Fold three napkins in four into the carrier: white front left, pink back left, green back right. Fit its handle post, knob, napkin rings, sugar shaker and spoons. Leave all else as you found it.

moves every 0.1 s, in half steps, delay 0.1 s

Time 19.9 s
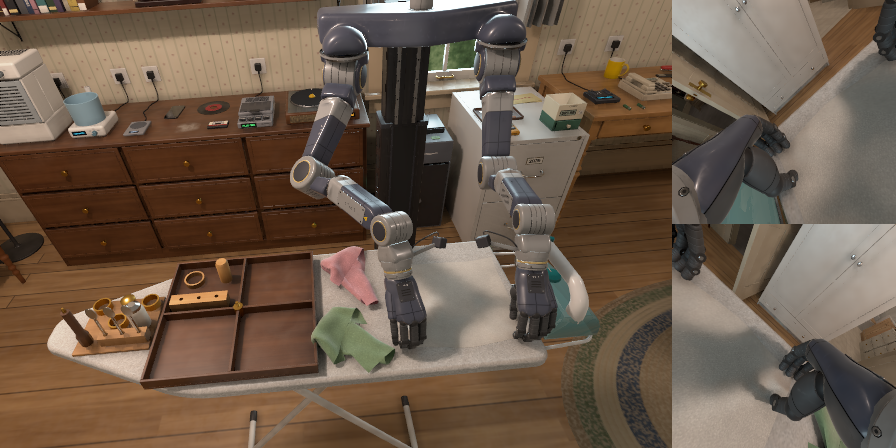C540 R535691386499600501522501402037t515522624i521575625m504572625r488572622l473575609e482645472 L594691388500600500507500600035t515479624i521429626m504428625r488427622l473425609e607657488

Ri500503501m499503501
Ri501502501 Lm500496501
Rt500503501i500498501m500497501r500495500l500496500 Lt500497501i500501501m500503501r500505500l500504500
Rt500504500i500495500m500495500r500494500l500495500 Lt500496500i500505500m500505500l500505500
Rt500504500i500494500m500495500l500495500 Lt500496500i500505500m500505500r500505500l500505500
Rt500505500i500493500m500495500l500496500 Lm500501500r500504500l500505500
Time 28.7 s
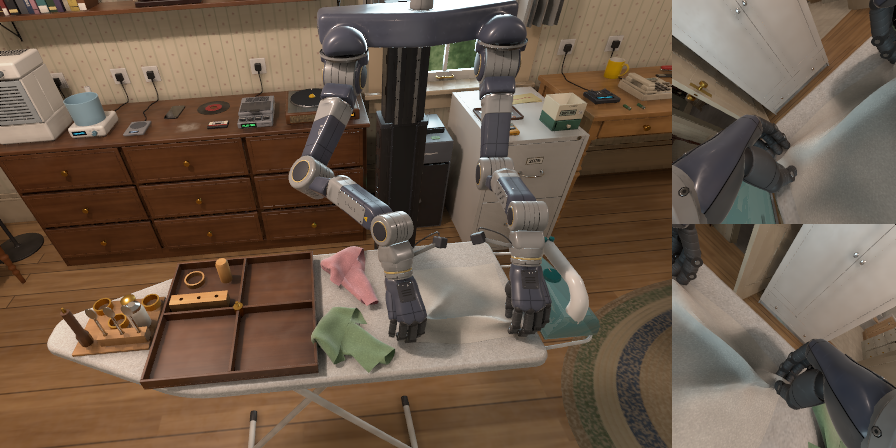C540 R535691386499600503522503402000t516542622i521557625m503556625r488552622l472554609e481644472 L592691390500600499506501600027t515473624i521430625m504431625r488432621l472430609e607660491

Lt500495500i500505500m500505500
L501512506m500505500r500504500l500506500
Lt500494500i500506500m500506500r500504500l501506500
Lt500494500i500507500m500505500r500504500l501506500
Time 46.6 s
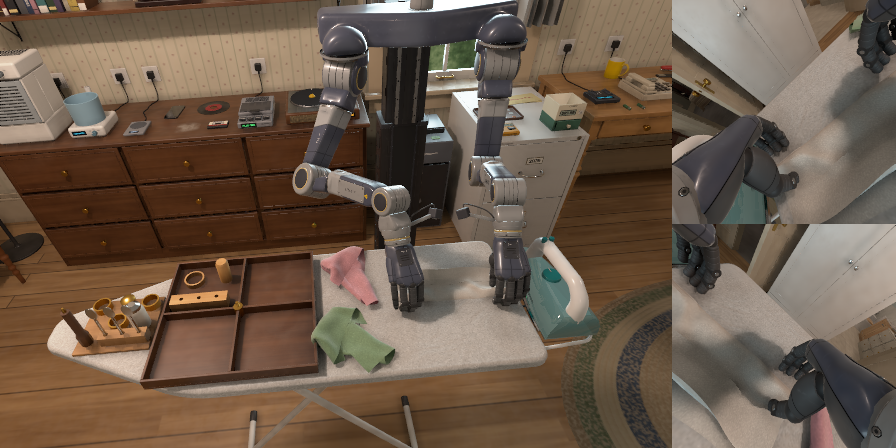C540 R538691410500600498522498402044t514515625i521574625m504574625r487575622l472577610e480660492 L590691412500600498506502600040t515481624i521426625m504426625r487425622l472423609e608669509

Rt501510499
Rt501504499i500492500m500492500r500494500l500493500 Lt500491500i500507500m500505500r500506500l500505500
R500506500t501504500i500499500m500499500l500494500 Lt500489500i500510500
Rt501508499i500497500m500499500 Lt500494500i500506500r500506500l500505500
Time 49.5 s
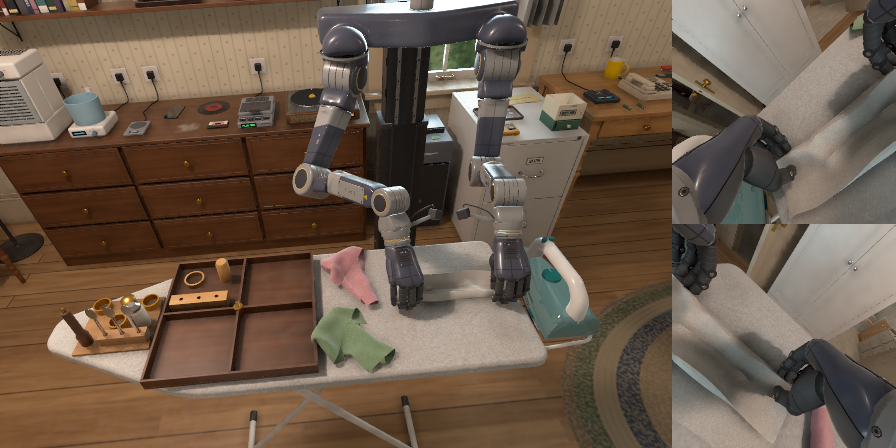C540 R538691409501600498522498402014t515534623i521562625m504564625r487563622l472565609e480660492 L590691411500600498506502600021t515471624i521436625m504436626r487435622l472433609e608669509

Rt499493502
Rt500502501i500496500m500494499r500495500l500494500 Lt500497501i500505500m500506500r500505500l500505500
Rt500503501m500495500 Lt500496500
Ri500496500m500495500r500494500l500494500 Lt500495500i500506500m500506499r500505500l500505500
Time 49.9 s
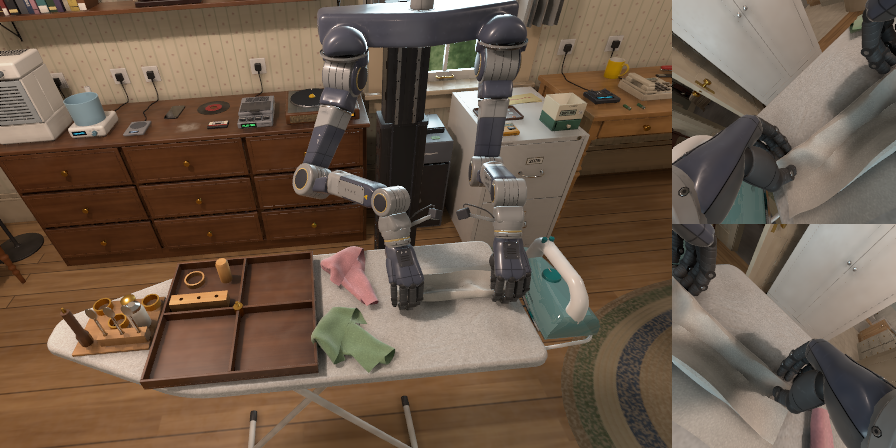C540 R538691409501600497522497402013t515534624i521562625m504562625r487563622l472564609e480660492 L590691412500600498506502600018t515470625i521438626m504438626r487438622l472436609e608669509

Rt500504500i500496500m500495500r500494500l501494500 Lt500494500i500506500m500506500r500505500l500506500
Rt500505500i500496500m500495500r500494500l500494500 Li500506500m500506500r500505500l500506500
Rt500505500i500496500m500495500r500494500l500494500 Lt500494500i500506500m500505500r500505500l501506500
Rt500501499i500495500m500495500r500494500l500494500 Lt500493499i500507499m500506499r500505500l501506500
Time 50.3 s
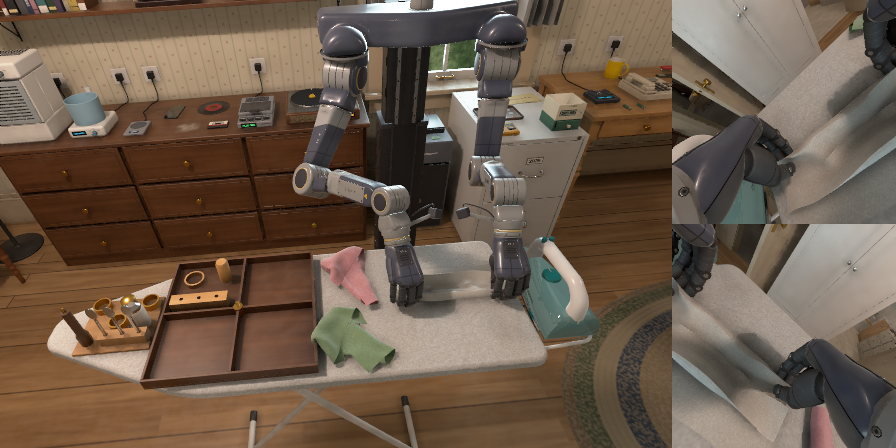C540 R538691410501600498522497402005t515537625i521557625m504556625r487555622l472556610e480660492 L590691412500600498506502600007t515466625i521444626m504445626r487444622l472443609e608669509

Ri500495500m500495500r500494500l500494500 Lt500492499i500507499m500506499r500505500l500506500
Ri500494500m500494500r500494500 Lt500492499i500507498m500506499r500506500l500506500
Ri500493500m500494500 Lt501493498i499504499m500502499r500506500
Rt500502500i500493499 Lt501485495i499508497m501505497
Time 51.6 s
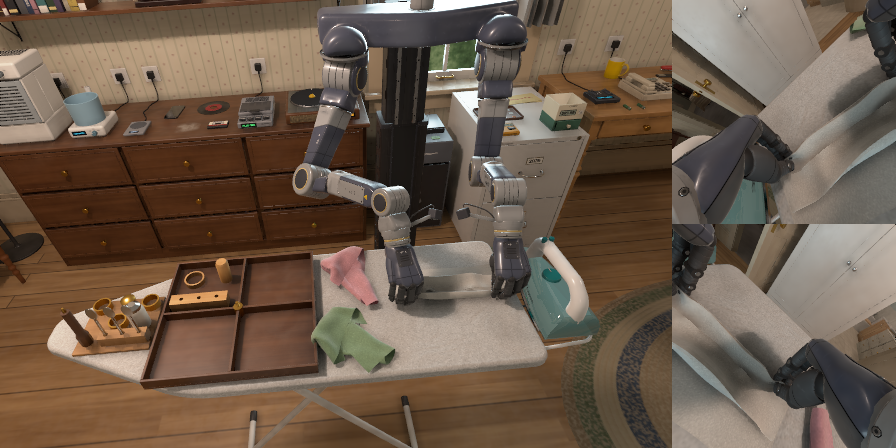C540 R538691409501600498521497402000t516538624i523551626m504549626r487547622l472549610e480660492 L590691412500600498506502600000t514463625i520449626m505449626r487453622l472451609e608669509

R501466506502500500500 L499466506502500500500m500507496
R500456508504500499500 L500454508
R500452510 L500450512502500500500
R500452510 L501452514
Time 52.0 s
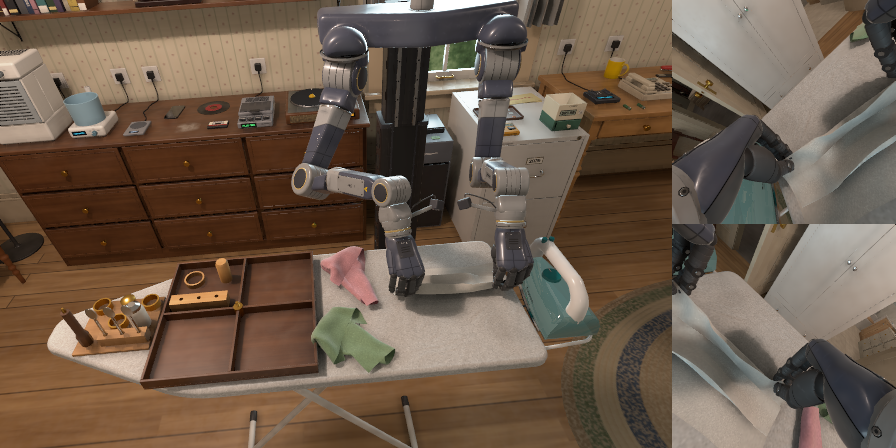C540 R538684411500600500521500402000t516539624i523551626m504549626r487547622l472549610e479659489 L590683413500600499506501600000t514463625i520449626m504449626r487453622l472451609e607668507

R500452512 L501454514
R498452513e492482479 L499454516
R498452513e490480480 L499452516
R499454515 L500452518
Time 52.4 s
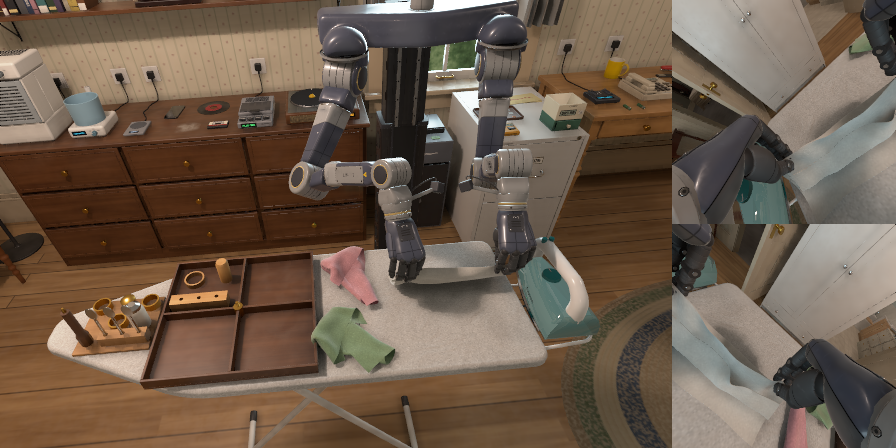C540 R538673413500600500521500402000t516539624i523551626m504549626r487547622l472549610e478656486 L590673416500600500506500600000t514463625i520449626m504449626r487453622l472451609e607667504

R499454515 L500454518
R499452515 L499454516
R501452514 L499452516
R500454512 L499454515
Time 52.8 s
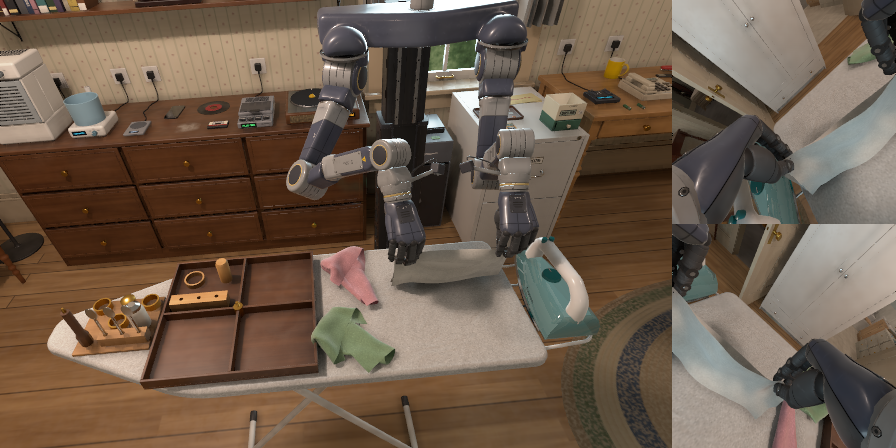C540 R537663416500600500521500402000t516539624i523551626m504549626r487547622l472549610e477652482 L590663419501600500506500600000t514463625i520449626m504449626r487453622l472451609e606665500

R500464510 L498464513
R500474508 L500474510
R501484506 L501486506
L501494504
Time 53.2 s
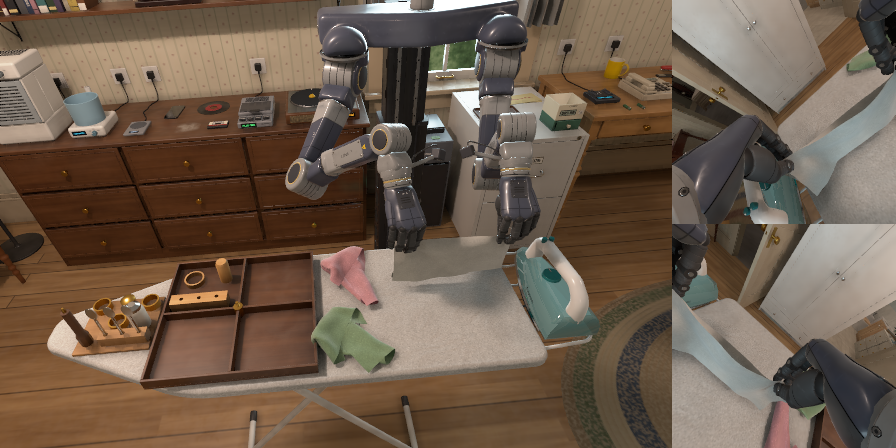C540 R537656417500600500521500402000t516539624i523551626m504548626r487547622l472549610e477649479 L589656422501600500506500600000t514463625i520449626m504449626r487453622l472451609e606663496

R500500502
hold
hold
hold
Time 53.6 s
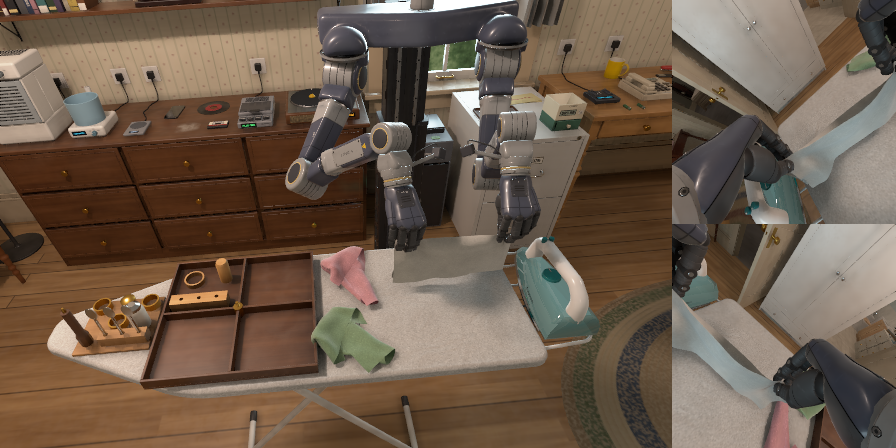C540 R537656417500600500521500402000t516539624i523551626m504548626r487547622l472549610e477649478 L589655422501600500506500600000t514463625i520449626m504449626r487453622l472451609e605663496

hold
hold
R501498504
hold
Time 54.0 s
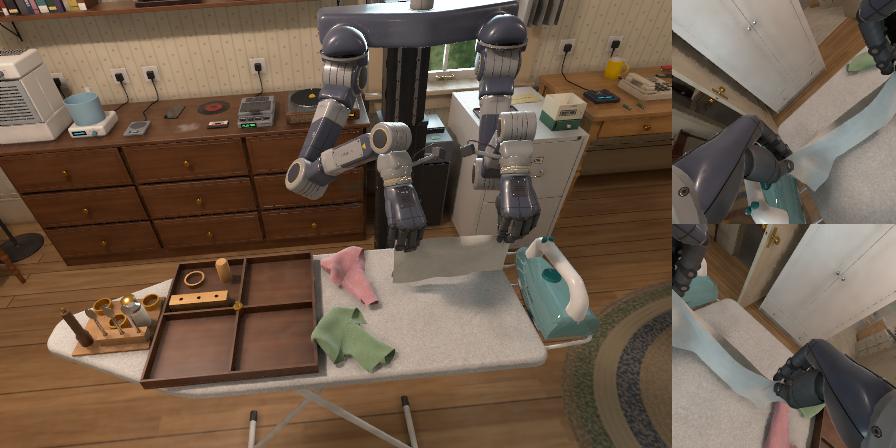C540 R537656417500600500521500402000t516539624i523551626m504548626r487547622l472549610e477649478 L589655422501600500506500600000t514463625i520449626m504449626r487453622l472451609e605663496

hold
R500498502
hold
hold
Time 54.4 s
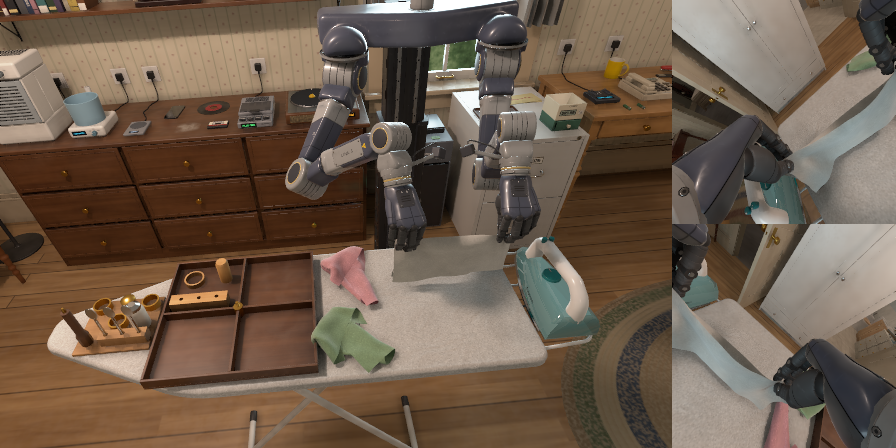C540 R537656417500600500521500402000t516539624i523551626m504548626r487547622l472549610e477649478 L589655422501600500506500600000t514463625i520449626m504449626r487453622l472451609e605663496

hold
hold
hold
hold
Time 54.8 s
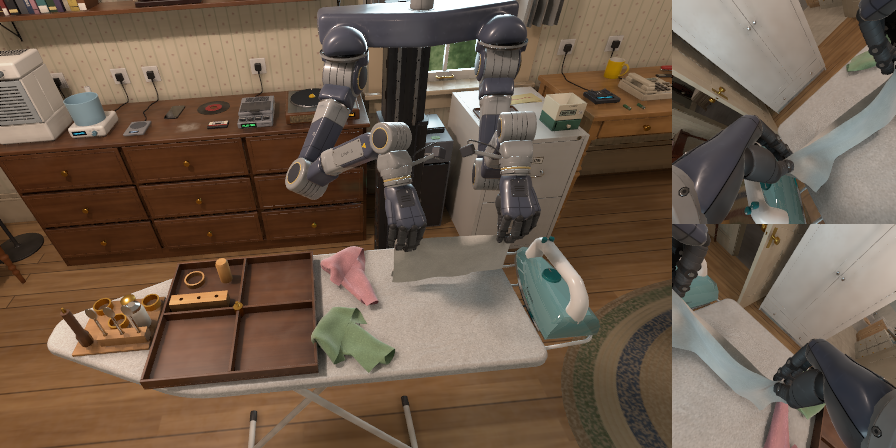C540 R537656417500600500521500402000t516539624i523551626m504548626r487547622l472549610e477649478 L589655422501600500506500600000t514463625i520449626m504449626r487453622l472451609e605663496

hold
hold
hold
hold
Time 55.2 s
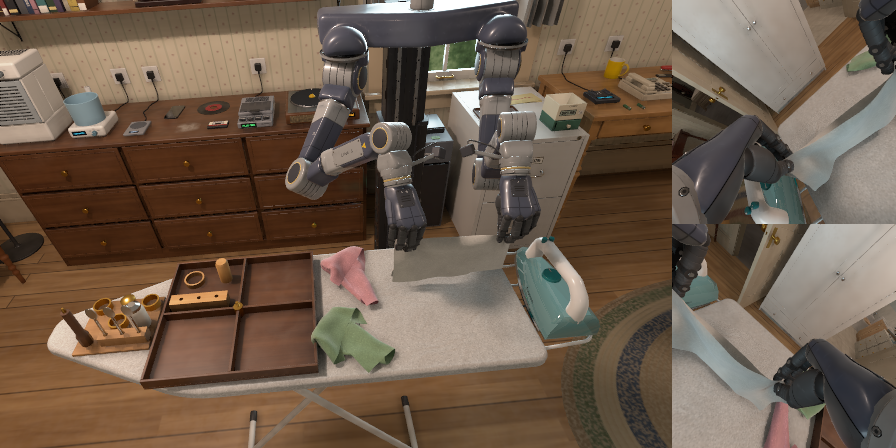C540 R537656417500600500521500402000t516539624i523551626m504548626r487547622l472549610e477649478 L589655422501600500506500600000t514463625i520449626m504449626r487453622l472451609e605663496

hold
hold
hold
hold
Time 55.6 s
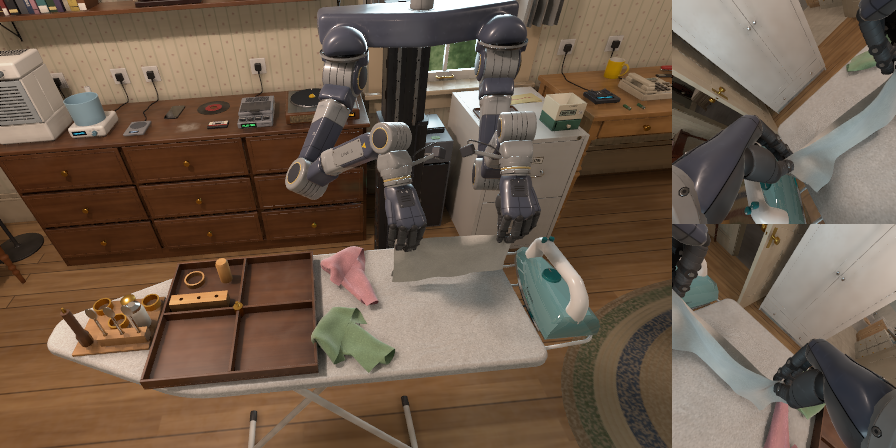C540 R537656417500600500521500402000t516539624i523551626m504548626r487547622l472549610e477649478 L589655422501600500506500600000t514463625i520449626m504449626r487453622l472451609e605663496

hold
hold
hold
hold
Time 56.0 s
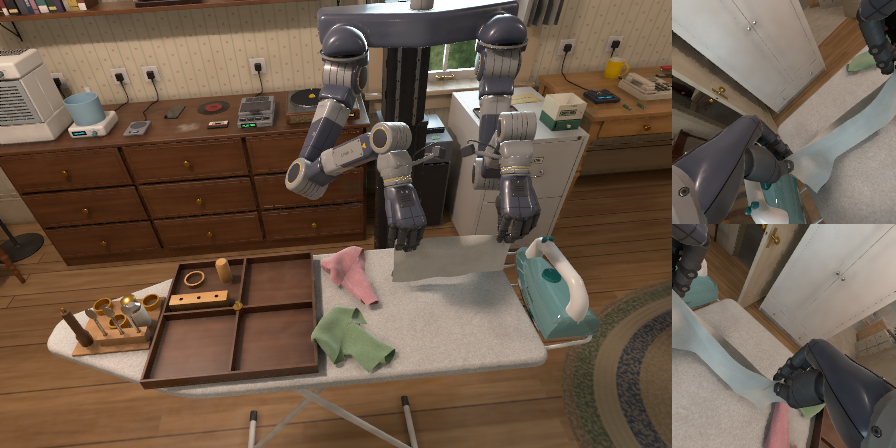C540 R537656417500600500521500402000t516539624i523551626m504548626r487547622l472549610e477649478 L589655422501600500506500600000t514463625i520449626m504449626r487453622l472451609e605663496

hold
hold
hold
R500498512 L500498510
R500498522 L500500522
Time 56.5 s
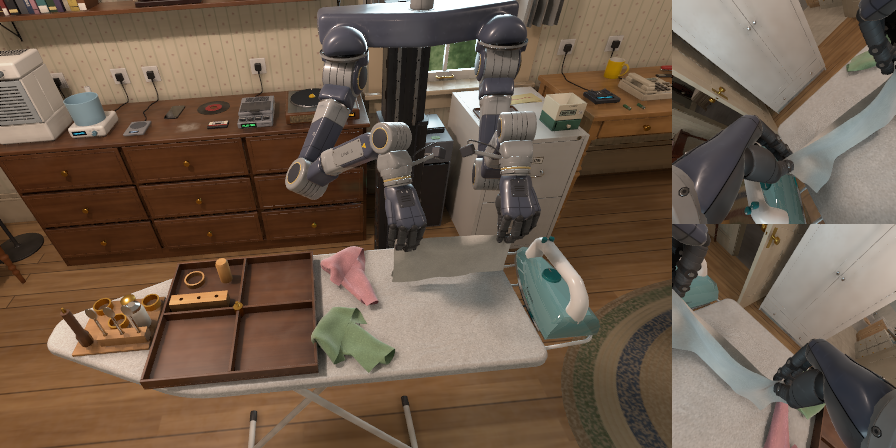C540 R537656418500600500521500402000t516539624i523551626m504548626r487547622l472549610e477649478 L589655422500600500506500600000t514463625i520449626m504449626r487453622l472451609e605663496

R498500533e492506512 L499502535
R498502541 L498502543
R499504545 L498504543
R497506545500500502500 L498508543
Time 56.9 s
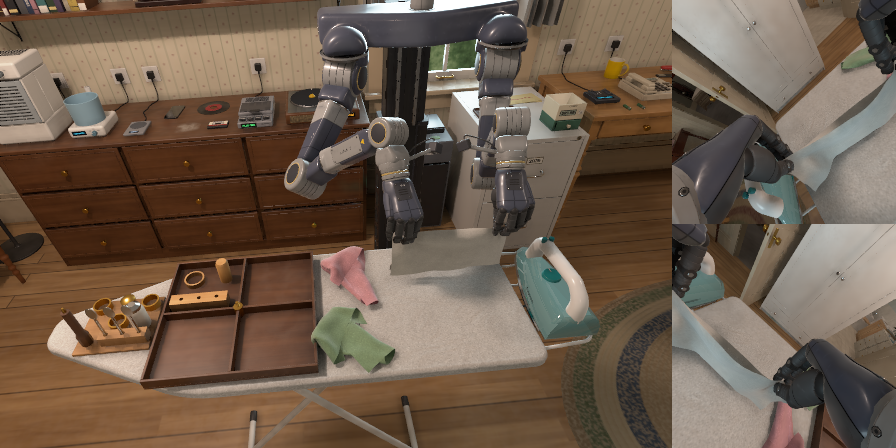C540 R537656425501600500521500402000t516539624i523551626m504548626r487547622l472549610e476651481 L589656429500600500506500600000t514463625i520449626m504449626r487453622l472451609e606665500

R497508547 L497510545
R498512549 L497512547
R498514541 L498514539
R499516527 L499516525502500502500
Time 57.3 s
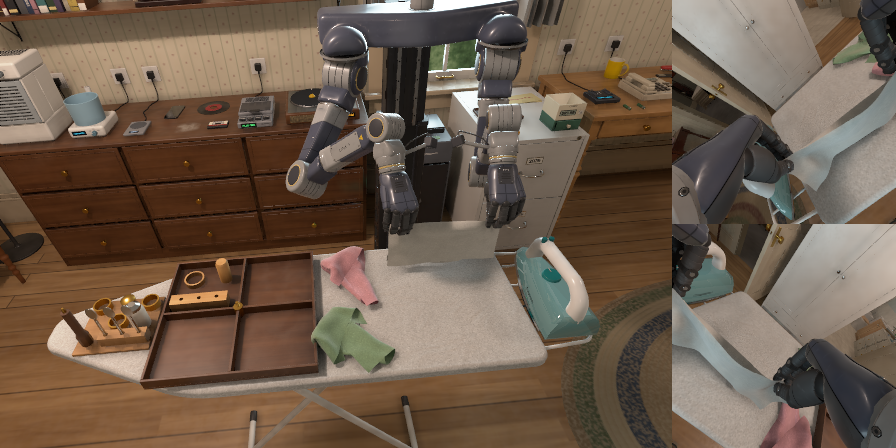C540 R536658435500600500522500402000t516539624i523551626m504548626r487547622l472549610e476655487 L588658439500600500506500600000t514463625i520449626m504449626r487453622l472451609e606668507

R502516500504500501500 L502516500504500501500
R503514475506500501500e497490484 L503514475506500499500
R504514458506500501500 L504512456506500499500
R503514453504500501500 L503514453504500501500
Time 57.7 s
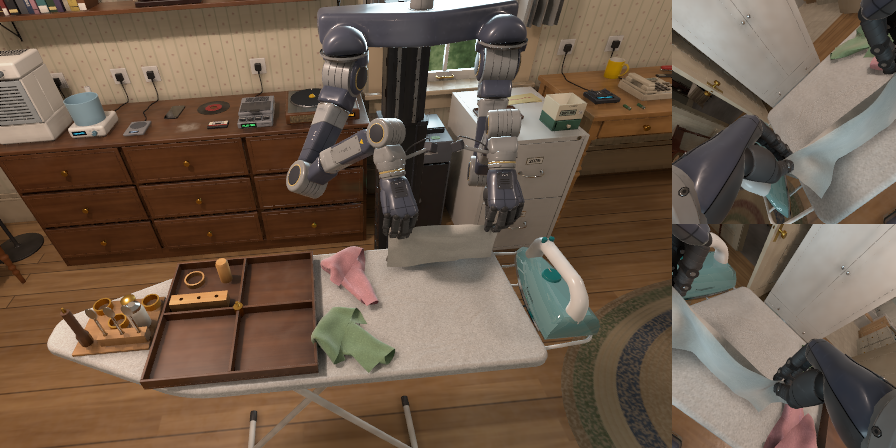C540 R536662433499600503521503402000t516539624i523551626m504548626r487547622l472549610e476657489 L588662437501600503506497600000t514463625i520449626m504449626r487453622l472451609e606669509

R503514455504500501500 L504516456506500501500
R504516460506500501500 L504516460506500499500
R505518462508500500500 L503518463506500499500
R503520465509500502500 L503520463508500500500
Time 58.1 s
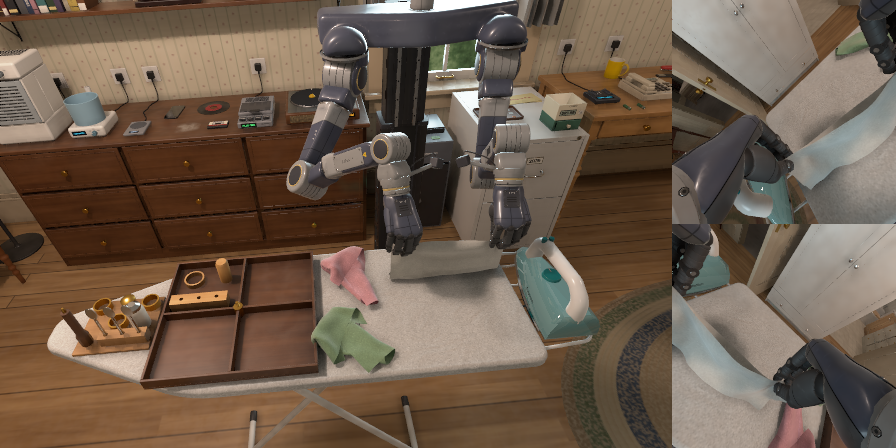C540 R537666423498600508521508403000t516539624i523551626m504548626r487547622l472549610e477654484 L589666427501600508506492599000t513463625i520449626m504449626r487453622l472451609e606666502

R503520465509500502500 L503522465510500500500
R503522465509500502500 L503522465508500498500
R501522465509500502500 L502522467508500498500
R502524467508500500500e506482478 L502524469508500500500
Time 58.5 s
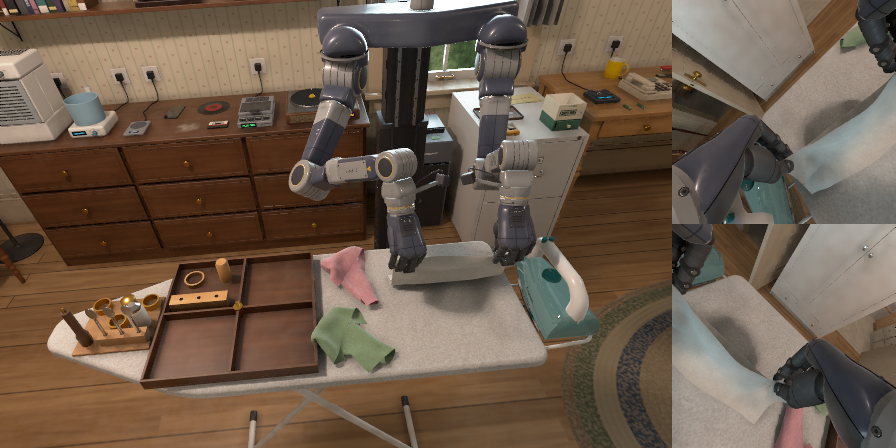C540 R538671415496599516521516404000t516539624i523551626m504548626r487547622l472549610e479650478 L590671419501599516506484599000t513463625i520449626m504449626r487453622l472451609e606663497

R504526469508500500500 L502524469508500500500
R504526469509500502500 L502526469510500498500
R504526469509500502500 L502526469510500498500
R502526469509500502500 L502526469508500500500
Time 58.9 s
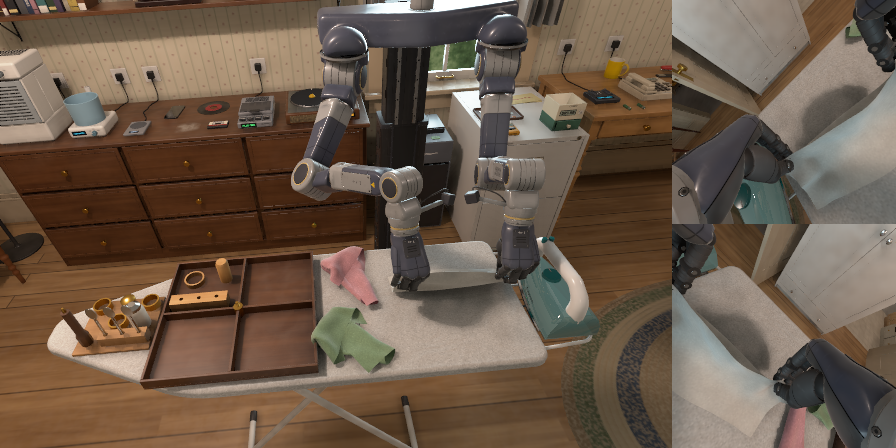C540 R538677408495597523521524405000t516539624i523551626m504548626r487547622l472549610e482647474 L590677411502597524506476597000t513463625i520449626m504449626r487453622l472451609e606660491

R502528469509500502500 L504528469510500500500
R502530471511500502500 L504530471510500498500
R502528471511500502500 L502528471510500498500
R503526473509500502500 L502526471510500500500
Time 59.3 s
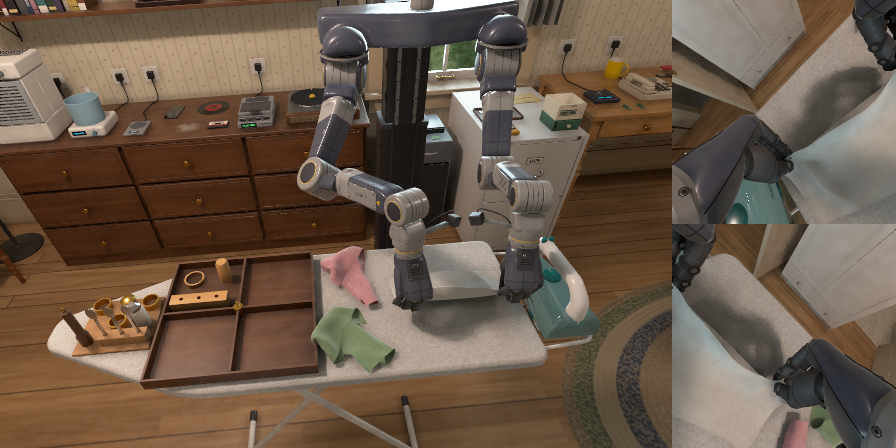C540 R539684401493595531521532408000t516539624i523551626m504548626r487547622l472549610e487643469 L591684404502595532506468595000t513463625i520449626m504449626r487453622l472451609e605655485

R504522477507500503500 L503522475508500500500
R503516485506502501500 L503516485506498499500
R501506494 L501506496
hold
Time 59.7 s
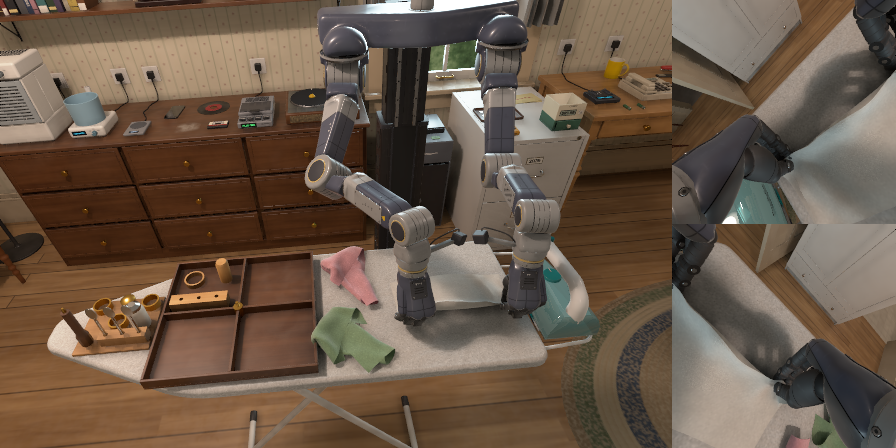C540 R539688396492593537520538410000t516539624i523551626m504548626r487547622l472549610e492639465 L591688400502592538506462592000t513463625i520449626m504449626r487453622l472451609e605649479

hold
hold
hold
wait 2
L500498502
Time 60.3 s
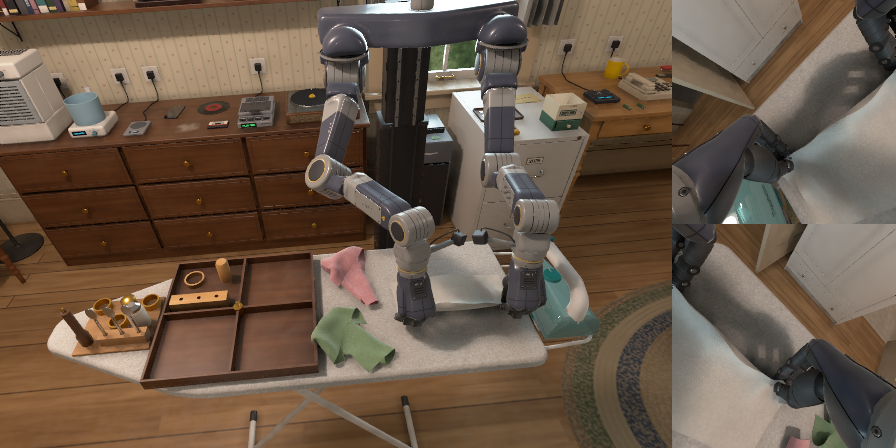C540 R539688396492593537520538409000t516539624i523551626m504548626r487547622l472549610e492639465 L591688400502593538506462592000t513463625i520449626m504449626r487453622l472451609e605649479

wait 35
R500498498t501515494i497491496m500496497r500502500l500501500 L500498500t504481493i500510496m500506497r500498500l500498500
R499498496t500504498i498501499m499505499r500510501l500506500 L502498498t503493497i501498500m500497499r500492500l498492501
R501496496t500491500i499513501m499518502r500515500l499516501 L502498498t502507499i501487500m500487499r500483501l499484501
R502496498t500485500i500516500m500519500r500523501l499520500 L502498498t502513500i500483500m500481501r500481501l500479500
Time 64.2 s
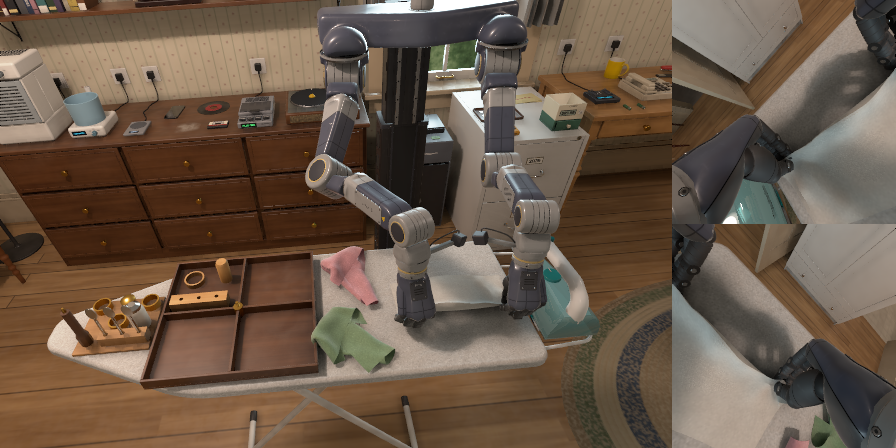C540 R539688395492593537519538409000t515540624i521553626m504550625r487549622l472551609e493639464 L591688399502593538506462592000t513462625i521448626m504448626r487451622l472449610e605648479

Rt500483501i500515499m501516500r500515500l501515500 Lt501516500i500484499m500485499r501488500l501485499
R500498502t499490501m501507499r500509499l501508499 L500496502t500510500i500491499m500493499r500492499l501492499
Rt500497501l501504499 Li500497500r500496499l501497499
Ri500501500
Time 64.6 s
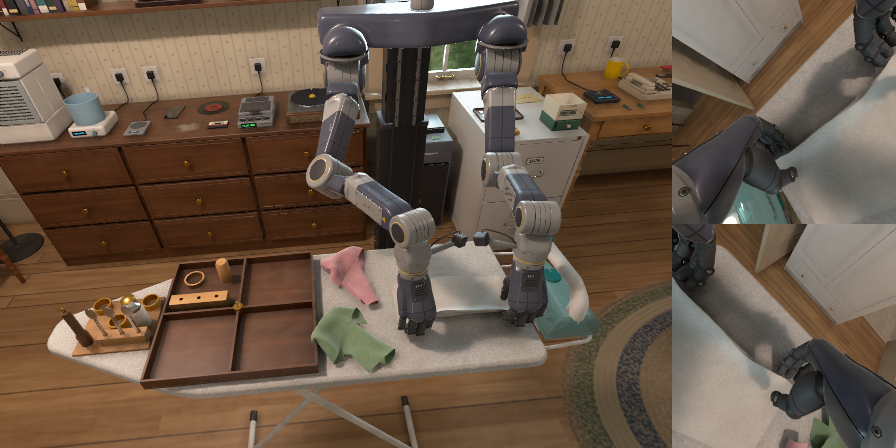C540 R539688395492593537520538409029t515525624i521568625m504569625r487570622l472570610e493638464 L591688398502593538506462592030t515475624i521431625m504430625r488434622l472429609e605648478

hold
Li500501500r500499500
R501496494 L501496494t500499500
R502492479 L502492479
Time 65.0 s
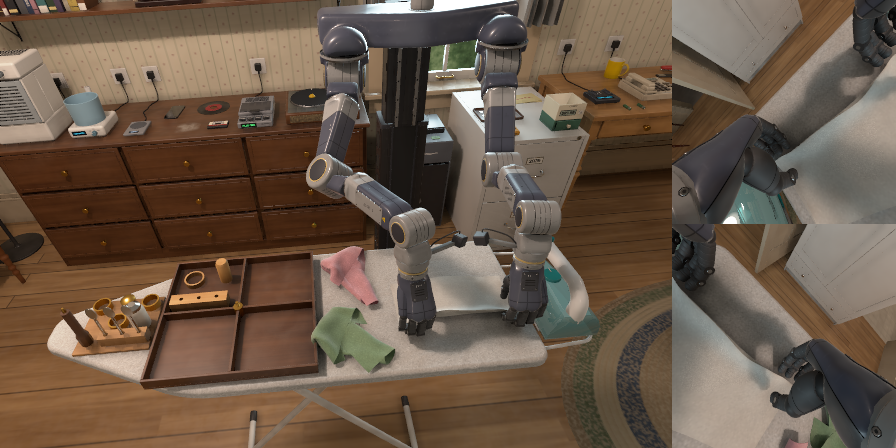C540 R539688394492593537519538409030t515524625i521569625m504569625r487570621l472572609e493638464 L591688398502593538505462592031t515477624i521430626m504431625r487430622l473428609e605648478

R502484477496496499500 L504486477494504501500
R500476490487492498500 L502478489488508502500
R500470502483488495500 L501472504482512503500
R498468511480486494500 L500468512480514502500
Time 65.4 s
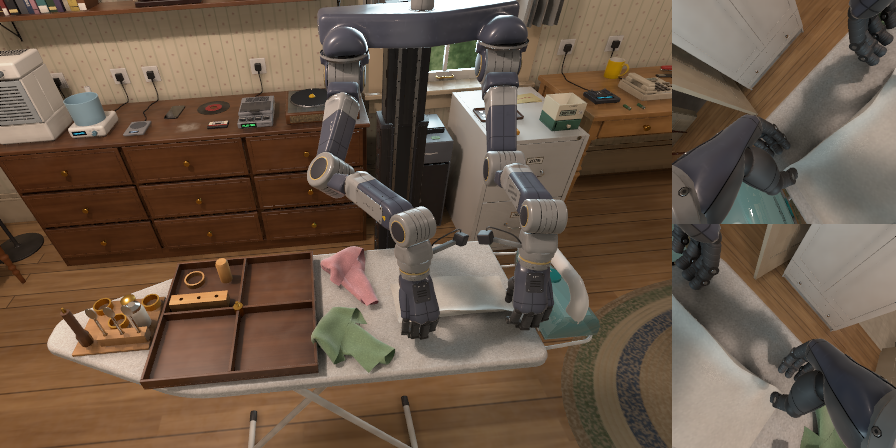C540 R540684390492595531524532408030t515525625i521569625m504569625r487570621l472572609e494636463 L592684394503595532510468594030t515476624i521431626m504431625r487430622l473428609e605645476

R498468513480484494500 L501468514480516502500
R499470515483484495500e469512516 L501468514480516504500
R497470517485484495500 L500470518483516505500
R496468523484482493500 L501468524485518505500
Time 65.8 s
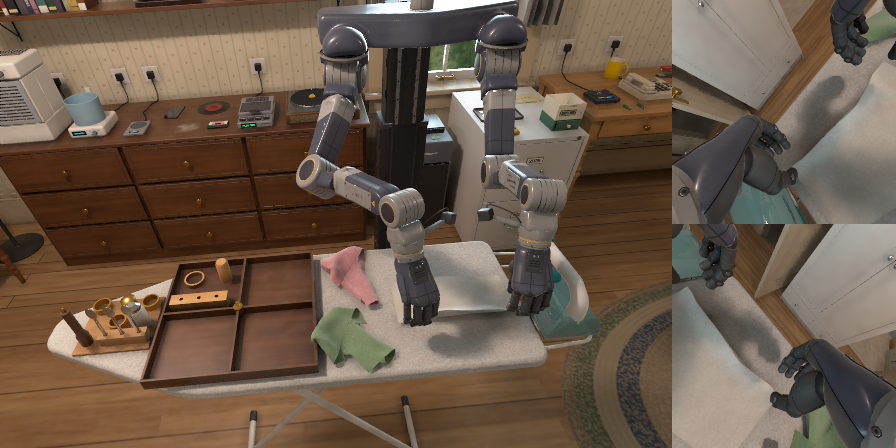C540 R539678392493598516536518408030t515525625i521569625m504569625r487570621l472572609e487640467 L592677396504599516522483596030t515476624i521431626m504431625r487430622l473428609e607652482

R496466531484482491500 L500466531485520505500
R496466540484482493500 L499466537485518505500
R497470537487484494500 L499472537487516505500
R500478531491486496500 L500478531489514504500
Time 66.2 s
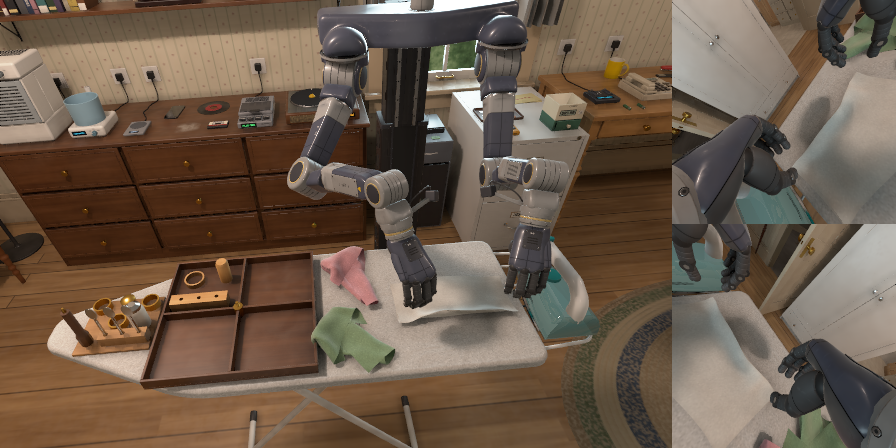C540 R538670398498600503549504413030t515525625i521569625m504569625r487570621l472572609e479645474 L591670402502600504535496593030t515476624i521431626m504431625r487430622l473428609e608658488

R500486518495492497500 L500486520495508503500
R500494508498496498500 L500494508498502502500
hold
hold
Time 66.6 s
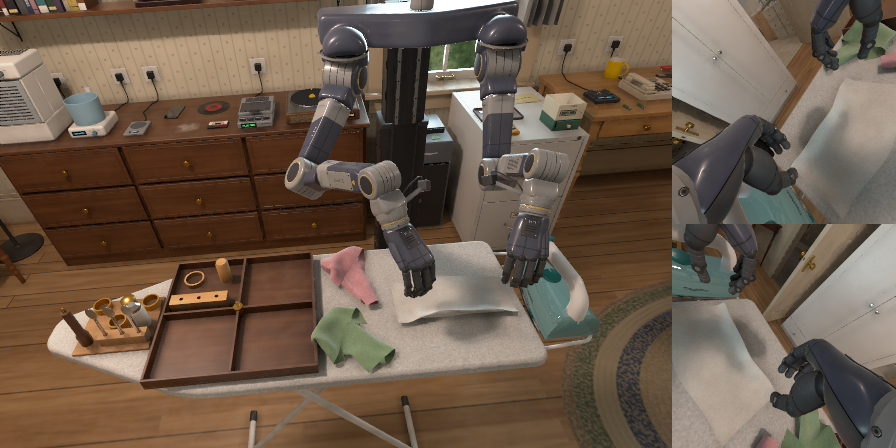C540 R538668401500600499554499416030t515525625i521569625m504569625r487570621l472572609e477648477 L591668405500600500540501592030t515476624i521431626m504431625r487430622l473428609e609660492

hold
R500498502500496500500t500492500i500507501m500507500r500507500l500507500 L500498508500506500500t500509500i500491499m500491500r500491500l500492500
R502500500500488500500t500490500i500510501m500510500r500510500l500510500 L498498513500512500500t500510500i500490499m500490500r500490500
R502500498500482500500i500509500 L495500515500518500500i500491500l500493500
